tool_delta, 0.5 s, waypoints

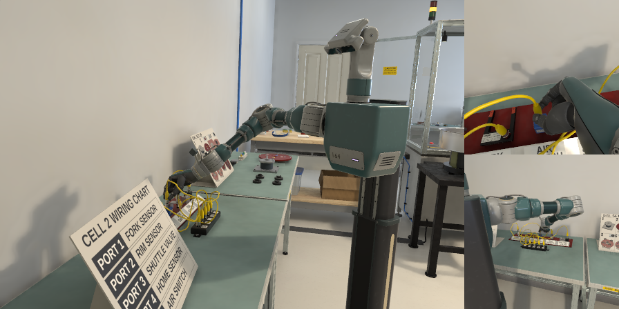R -236 439 1406, -39 74 -55, -81 1 59, 0, tips 16 37 124, 16 60 125, 7 45 62, -10 43 56, -22 42 51. Base. Camera 535, 1 18 98, 100 -3 0

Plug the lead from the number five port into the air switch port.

R488498511500500500499t504537479i507464479m500500500r500500500l500500500 B500500500
